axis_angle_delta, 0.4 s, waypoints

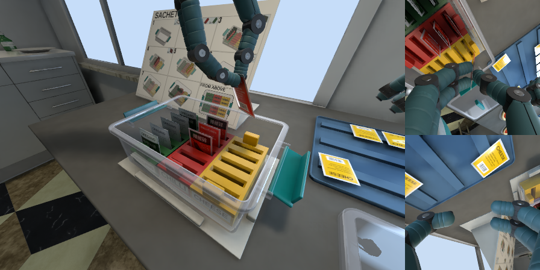R 472 -200 117, 23 44 -87, -69 70 17, 42, tips 0 -30 129, 12 29 131, -12 29 131. L 405 37 165, 7 -37 -92, 55 -76 35, 0, tips 0 7 146, 12 -7 147, -12 -8 146. Base. Head 15 35. Camera 193 23 209, 79 21 -58, 26 -97 0

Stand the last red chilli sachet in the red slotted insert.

right position: 1.7 -10.0 -3.0; rotation: -0.25 0.38 -0.89 29.1; gripper: 4.7; thumb: 0.0 -0.3 0.0; index: 0.0 0.2 0.0; middle: 0.0 0.2 0.0
left position: -3.0 3.7 -0.1; rotation: 0.51 0.32 0.80 31.1; thumb: 0.0 -1.0 -0.5; index: 0.0 0.8 -0.4; middle: 0.0 0.7 -0.3
base: 0.0 0.0 0.0
head: 0.0 -0.2
